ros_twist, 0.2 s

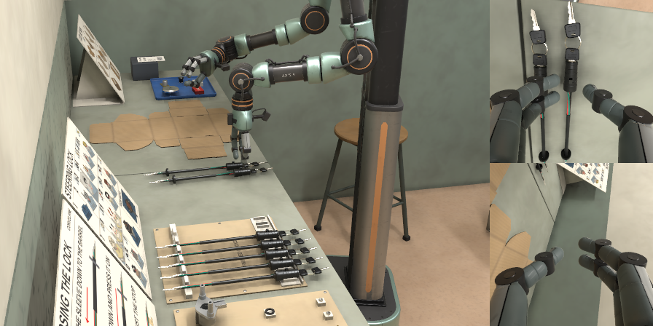R 508 -41 198, 47 86 -21, -1 24 97, 17, tips 0 -18 146, 12 16 147, -12 16 147. L 307 268 62, 0 1 -100, -34 94 0, 27, tips 0 22 145, 12 -21 147, -12 -21 147. Base. Camera 174 1969 804, 7 -91 -41, -100 -8 1

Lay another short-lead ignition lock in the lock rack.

right_twist: {linear: {x: 0.000, y: 0.000, z: 0.000}, angular: {x: 0.00, y: 0.00, z: 0.00}}
right_gripper: {position: 0.017}
right_thumb: {thumb_x: 0.000, thumb_y: 0.000, thumb_z: 0.000}
right_index: {index_x: 0.000, index_y: 0.000, index_z: 0.000}
right_middle: {middle_x: 0.000, middle_y: 0.000, middle_z: 0.000}
left_twist: {linear: {x: -0.003, y: 0.007, z: -0.003}, angular: {x: 0.00, y: 0.00, z: 0.00}}
left_gripper: {position: 0.027}
left_thumb: {thumb_x: 0.000, thumb_y: 0.000, thumb_z: 0.000}
left_index: {index_x: 0.000, index_y: 0.000, index_z: 0.000}
left_middle: {middle_x: 0.000, middle_y: 0.000, middle_z: 0.000}
cmd_vel: {linear: {x: 0.000, y: 0.000}, angular: {z: 0.00}}
